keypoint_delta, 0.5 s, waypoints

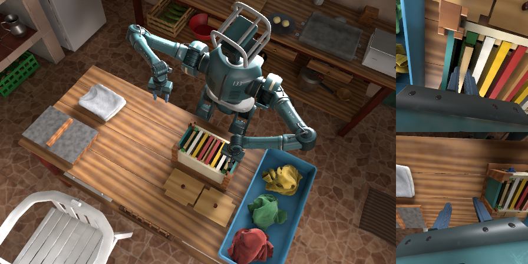R -118 1226 863, -2 100 -8, 97 0 -24, 50. L 251 1384 596, 0 100 1, -88 0 48, 13. Base. Camera 1548, 5 88 48, 100 -6 0

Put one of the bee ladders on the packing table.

R500500500 L499369493511500488487500498 B500500500
